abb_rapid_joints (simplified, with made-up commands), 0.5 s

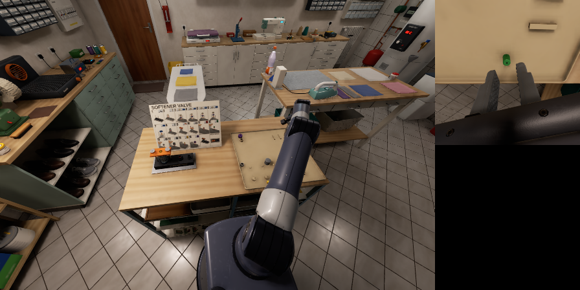R joints 36 77 23 -8 71 -142, 620 -441 94, 6 -21 -98, 95 31 -1, 25. Torso joints 591. Base. Head -8 49. Camera 19 140 754, 65 -10 -75, -15 -99 0
MoveAbsJ [35.8,76.6,23.2,-8.0,70.6,-142.2], v10, fine, tool0;
g_MoveTo 25.5;
Set_torso [591.0];
Set_base [0.0,0.0,0.0];
Set_head [-8.3,48.7];

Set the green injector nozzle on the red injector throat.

MoveAbsJ [37.7,85.0,11.1,-7.6,73.3,-145.6], v100, fine, tool0;
Set_head [-8.5,48.7];
